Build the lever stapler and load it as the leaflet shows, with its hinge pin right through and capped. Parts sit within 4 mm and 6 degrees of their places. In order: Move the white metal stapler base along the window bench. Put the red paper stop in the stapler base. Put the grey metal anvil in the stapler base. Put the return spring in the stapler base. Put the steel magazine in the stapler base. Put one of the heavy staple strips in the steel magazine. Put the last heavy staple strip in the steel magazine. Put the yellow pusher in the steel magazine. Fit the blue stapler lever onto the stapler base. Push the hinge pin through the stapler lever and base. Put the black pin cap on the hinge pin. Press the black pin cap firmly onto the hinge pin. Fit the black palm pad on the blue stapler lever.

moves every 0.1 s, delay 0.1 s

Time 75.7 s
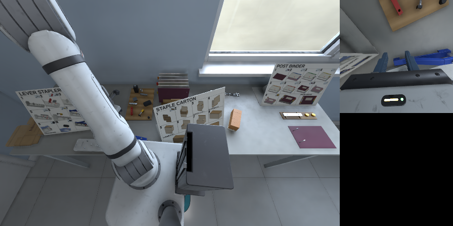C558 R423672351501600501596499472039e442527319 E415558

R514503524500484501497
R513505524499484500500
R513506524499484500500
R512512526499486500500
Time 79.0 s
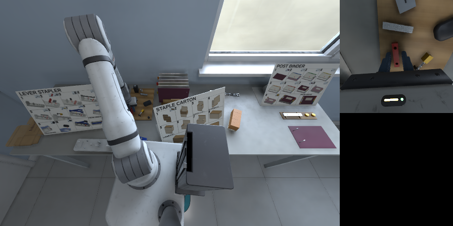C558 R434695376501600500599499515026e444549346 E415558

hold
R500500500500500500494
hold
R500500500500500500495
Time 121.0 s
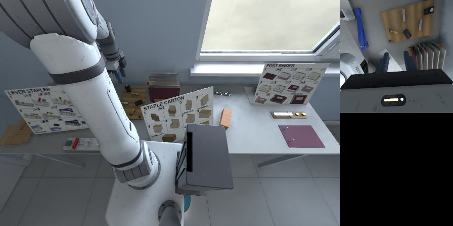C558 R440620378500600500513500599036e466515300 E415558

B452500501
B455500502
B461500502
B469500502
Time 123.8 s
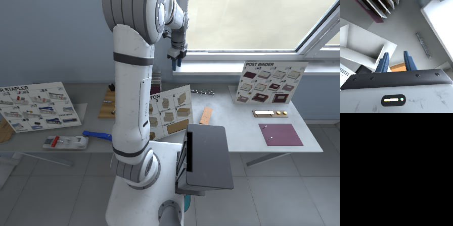C558 R521624405500600500568500573036e491528325 E415558

R547513514500513500500
R548513514500512499500
R547512513500512499500
R543510511501511499500
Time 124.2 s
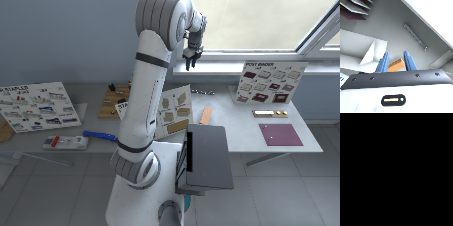C558 R539628411500600499579501561036e502538334 E415558

R532508508501509500500
R521506505500506500500
R510503503
R503501501
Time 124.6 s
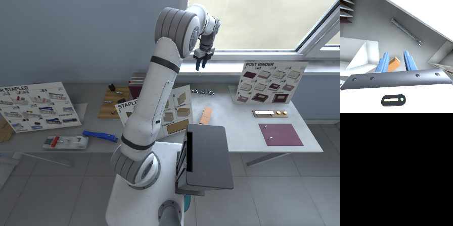C558 R551632414499600499586501551036e508544337 E415558

hold
hold
R501503501500498500500
R504506502500495500500
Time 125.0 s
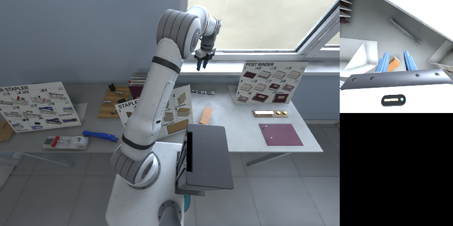C558 R551632414500600500586500552036e508544337 E415558

R508510503500491500500
R512513504500488500500
R513515506501486500500
R513517507501485500500
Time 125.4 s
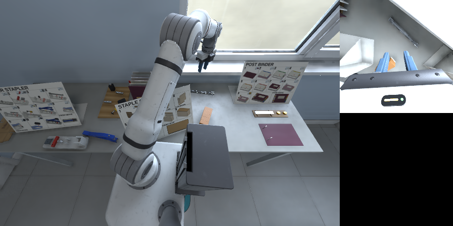C558 R556637415500600500577501564036e511548340 E415558

R513517507500484499500
R513517506500484499500
R514519506500485500500
R515520505500485500500
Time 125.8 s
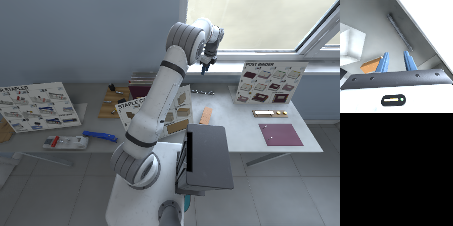C558 R562645419500600500558500582036e516556344 E415558

R514524503500485500500
R513525502501485500500
R512526502501485500500
R512526502500485500500
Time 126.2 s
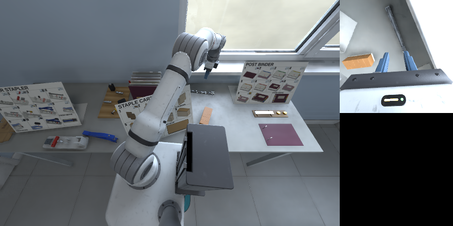C558 R567654420500600500540500591036e520564347 E415558

R512525502500485499500
R511522501500487499500
R508516500500490500500
R505510499500493500500
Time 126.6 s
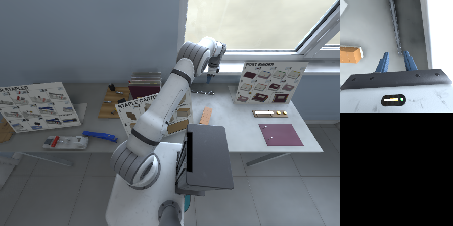C558 R572665420500600500521500598036e524572349 E415558

R502505500
hold
R500500500
hold
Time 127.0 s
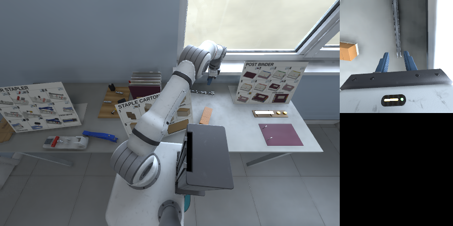C558 R573667420500600500516500599036e524573349 E415558

R500500500500500500503
R499503500
R499507500500500500497
R499513501
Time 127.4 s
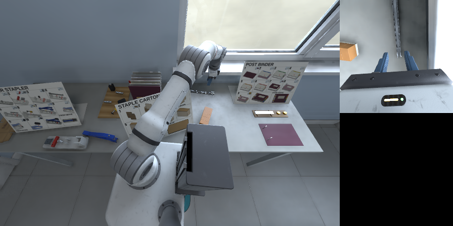C558 R573668420500600500516500599038e524573350 E415558

R500517502
R501519502500499500497
R501517501
R500513500
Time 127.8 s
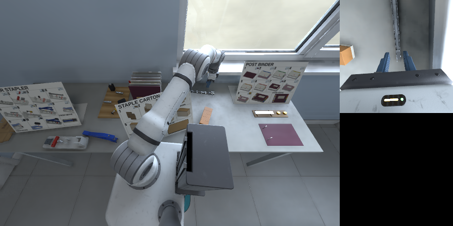C558 R573676421500600500515500599033e525578351 E415558

R500509500
R500505500
hold
hold
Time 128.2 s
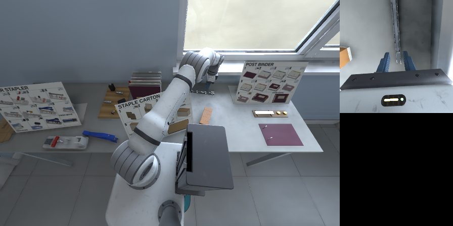C558 R573678421500600500516500599033e525580352 E415558

hold
R500504500
R500509500
R500515500
R499519500
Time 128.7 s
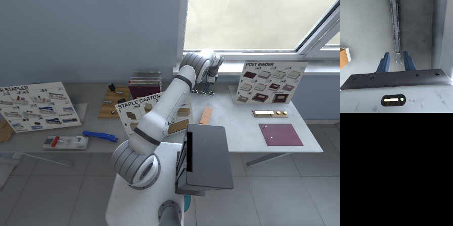C558 R573682421500600500516500599033e526582352 E415558

R499523501
R499524502500500500503
R500522502
R500518502
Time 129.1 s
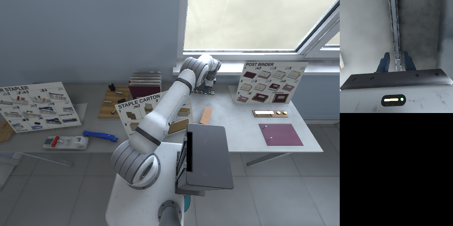C558 R573693421500600500516500599036e527589354 E415558

R500514501501500500497
R500511500
R499508499
R499505499
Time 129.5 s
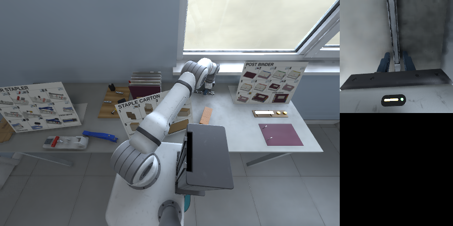C558 R573697421500600500516500599031e527593354 E415558

R500502500
hold
R500500500
R499500500500500500503
hold
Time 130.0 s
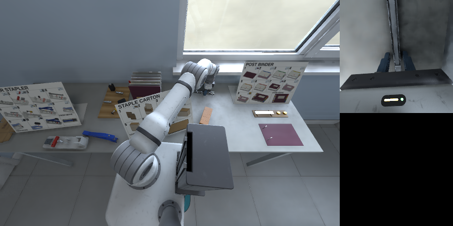C558 R573698421500600500516500599031e527593354 E415558

R500499500
R500499500500500500466
hold
hold
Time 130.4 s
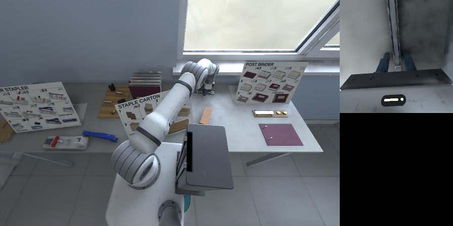C558 R573698421500600500516500599034e527593354 E415558

R500500500
hold
hold
hold
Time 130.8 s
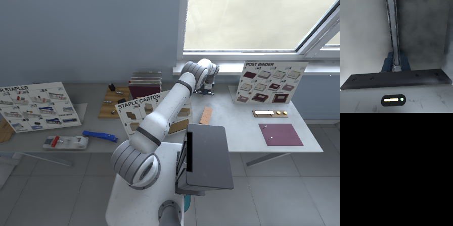C558 R573698421500600500516500599016e527593354 E415558

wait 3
R500498500
R500495500
R500491499
R500487497
R501483496
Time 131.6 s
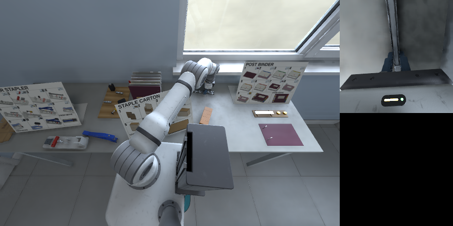C558 R573695421500600500516500599016e527590354 E415558

R501479496
R499473495
R499467495
R499463495
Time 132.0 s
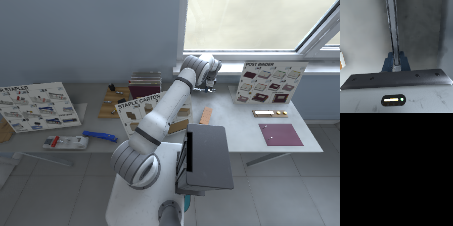C558 R573685419500600501516499599016e526580351 E415558

R499462495
R499465495
R499470496
R499479498
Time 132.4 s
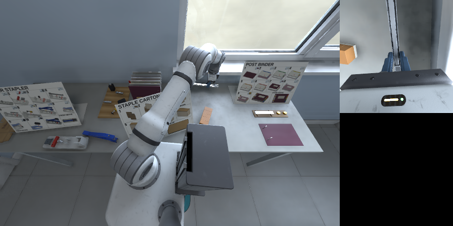C558 R573669417500600501516499599016e524570348 E415558

R500486499
R500493500
hold
hold
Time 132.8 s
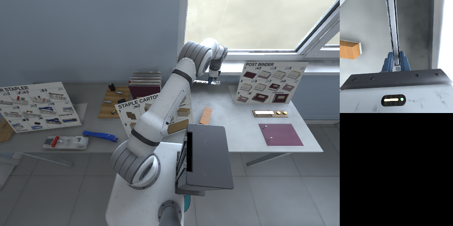C558 R573665417500600500516500599016e524568347 E415558

hold
R499494500
R497486500
R494475499
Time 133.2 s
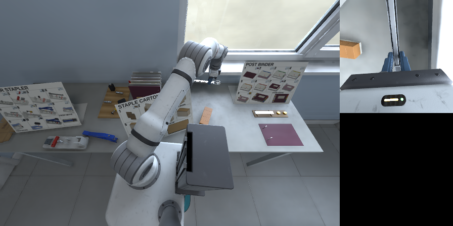C558 R572662417500600500516500599016e523567347 E415558

R490466497
R485458496
R480454495
R474456493
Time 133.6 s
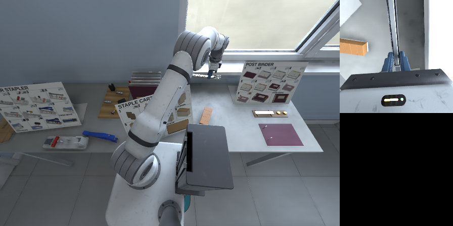C558 R566646415500600501516499599016e517555342 E415558

R468460492
R463464491
R460467491
R457472491
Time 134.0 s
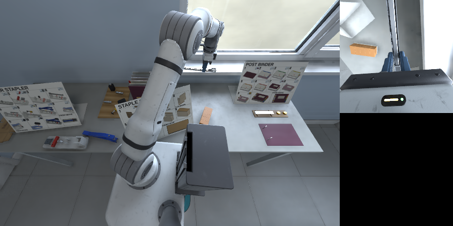C558 R551630412500600501516499599016e507541335 E415558

R453477490
R451484487
R452489485
R452494485
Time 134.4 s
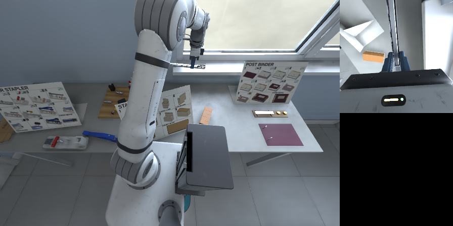C558 R531622407501600501516499599016e495530327 E415558

R451498486
R449499487
R447498486
R447497485
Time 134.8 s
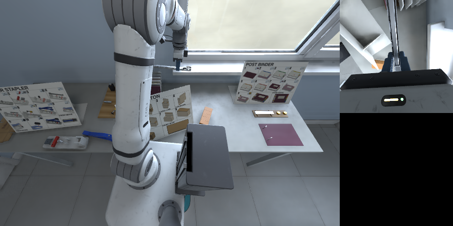C558 R509622401501600501516499599016e485524319 E415558

R447496484
R446497485
R445498486
R446497488
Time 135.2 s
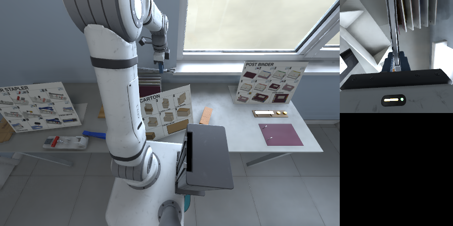C558 R485621394501600500516499599016e476519312 E415558

R449497489
R450499489
R450499488500499501500
R451500484500498501500
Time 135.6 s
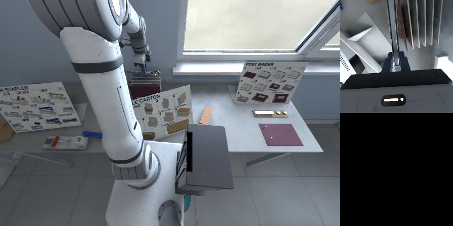C558 R463620389501600501515499599016e469517307 E415558

R452500481500498501500
R450501480499497501500
R448501480499496501500
R448502480500496501500
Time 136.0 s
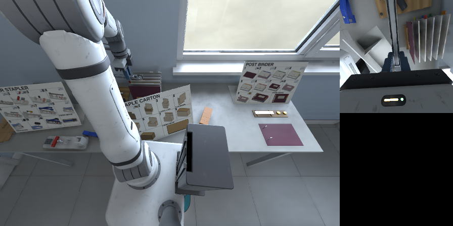C558 R442621381500600500511500599016e463516303 E415558

R449503480500496501500
R449503480500496501500
R449504480500496500500
R450505478500497500500
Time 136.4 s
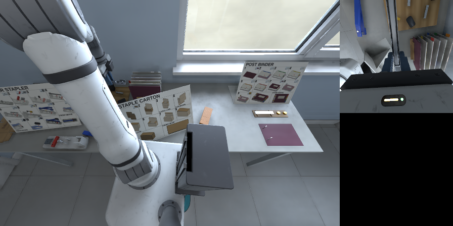C558 R420622372501600501505499600016e457516301 E415558

R453507476500498501500
R457512474499498501500
R459518472
R460521471
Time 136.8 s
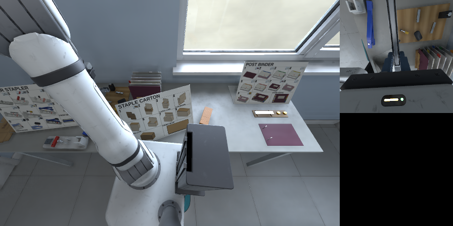C558 R400628361501600500502500600016e449518300 E415558

R462522470500500501500
R462522470
R462521471
R465520474
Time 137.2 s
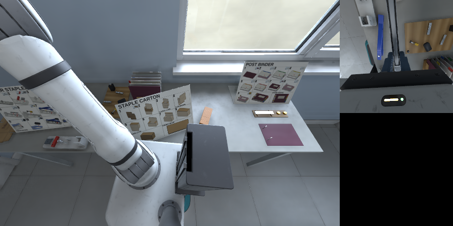C558 R384637348501600500502500600016e439521300 E415558

R471518477
R480513484
R488508490
R495504496
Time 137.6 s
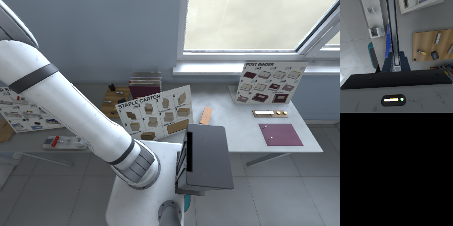C558 R374643340500600500502500600016e432523300 E415558

R499501499
hold
hold
R496503497
R491507492
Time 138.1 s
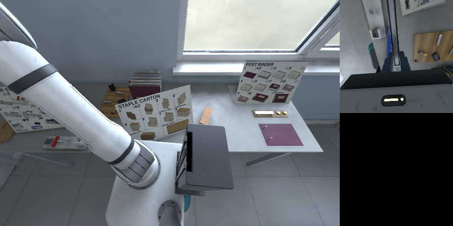C558 R373645339500600500502500600016e431524300 E415558

R484514487
R478520482
R474523479
R472524477
